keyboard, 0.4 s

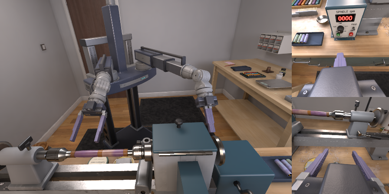R -241 345 379, -11 45 -88, -99 0 12, 80. L 242 409 460, 2 73 -69, -100 -1 -5, 0. Camera 491, -3 46 89, 100 7 0

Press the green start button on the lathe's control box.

L> d10 r21 s53 k7 e3 l1
